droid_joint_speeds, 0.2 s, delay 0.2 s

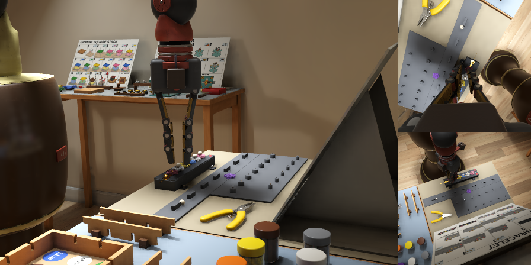R joints 23 18 41 92 0 30 59, 514 -202 65, 0 0 -100, -99 -15 0, 15. Torso joints 255. Camera 637 -1062 287, -9 97 -21, 100 9 -2

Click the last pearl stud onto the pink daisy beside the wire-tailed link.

[0.26, 0.29, -0.14, -0.35, 0.02, 0.22, -1.37, 0.89, 0.000]
